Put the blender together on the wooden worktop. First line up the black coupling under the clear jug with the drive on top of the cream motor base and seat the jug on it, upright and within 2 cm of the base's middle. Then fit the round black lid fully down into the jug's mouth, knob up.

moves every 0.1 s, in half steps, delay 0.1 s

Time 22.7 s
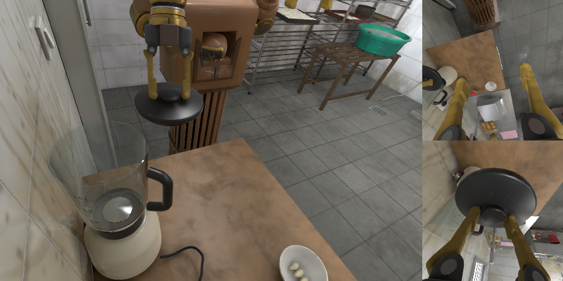C543 R484563350505591459599499510049e473490449 L560527401500600500590500543100e557498476

R441436400499540503500
R438458390498540501500
R434480388498538501500
R435494390498532501500
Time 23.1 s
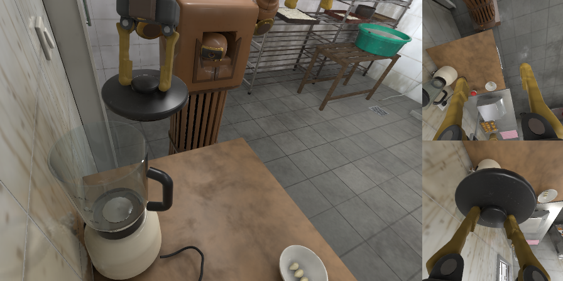C543 R475552332495591459599499486049e473497432 L560527400500600500590500543100e557498476

R441508403498522501500
R450518418
R464530447
R478538471
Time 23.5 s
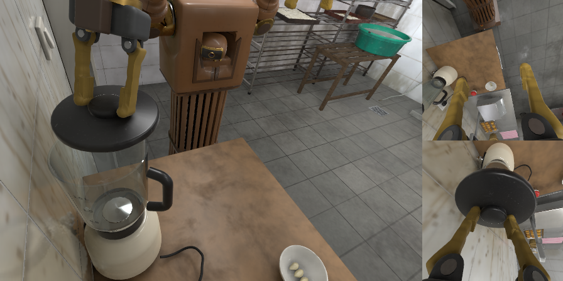C543 R465553314489591461596500474049e468508415 L560527400500600500590500543100e558498476

R489530493
hold
hold
hold
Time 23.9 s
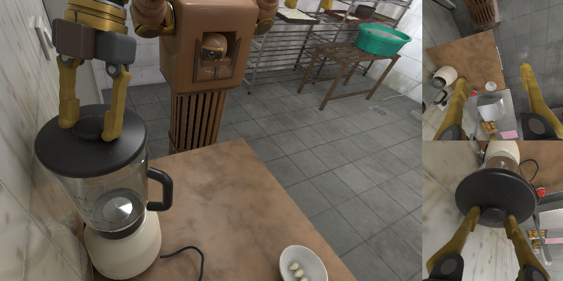C543 R463558311489591460596500474049e468510413 L560527400500600500590500543100e558498476

hold
hold
hold
R500500507
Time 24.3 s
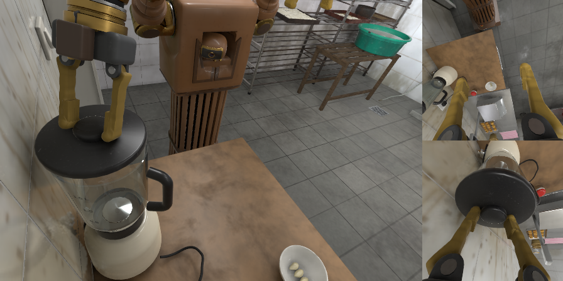C543 R463558311489591460597500474049e468510413 L560527400500600500590500543100e557498476

hold
hold
R501500509
hold
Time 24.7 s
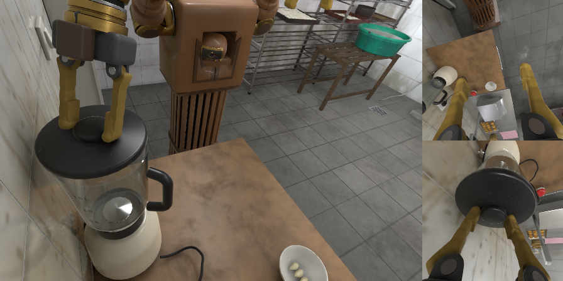C543 R464558310489591460597500474049e468510413 L560527400500600500590500543100e557498476

hold
hold
R501502506
R503504505
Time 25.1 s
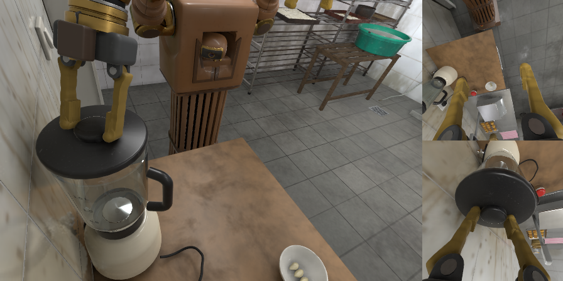C543 R464558310489591460597500474049e468510413 L560527400500600500590500543100e557498476

R504504507
R504506507
R502508508
R501512509
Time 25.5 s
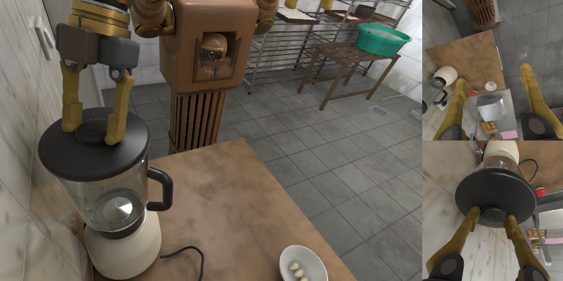C543 R465559310489591460597500474049e468510412 L560527400500600500590500543100e557498476

R498512508
R498512508
R498512508
R498512508
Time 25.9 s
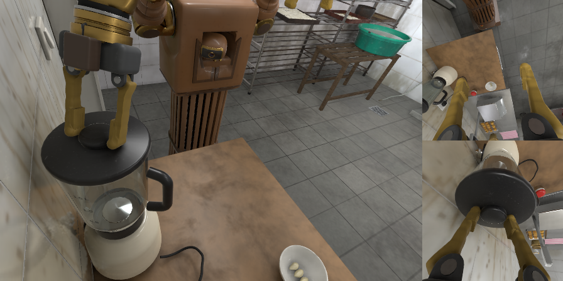C543 R465561310489591460597500474049e469511413 L560527400500600500590500543100e557498476

R498512508
R498512508
R499514510
R498516508
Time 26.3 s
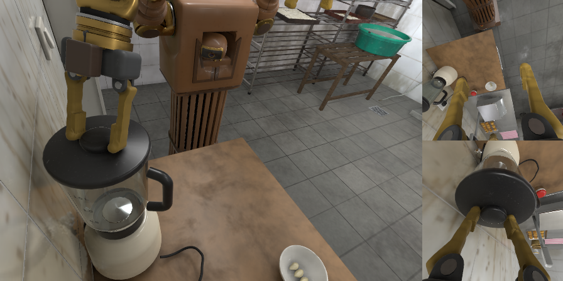C543 R465562310489591459597500474049e469510413 L560527401500600500590500543100e557498476

R497500506500500500500
hold
hold
R498500508
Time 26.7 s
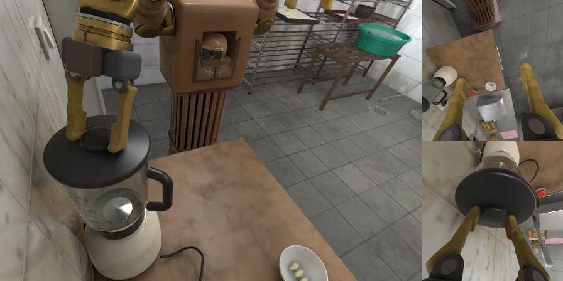C543 R465562310489591459597500474049e469510413 L560527400500600500590500543100e557498476

hold
hold
R498500508500500500526
hold
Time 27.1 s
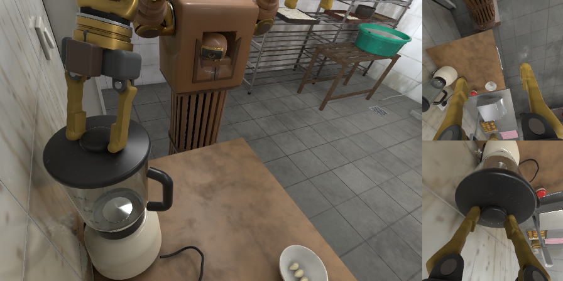C543 R465562310489591459597500474049e469510413 L560527400500600500590500543100e557498476

hold
hold
R499494510
R497476523
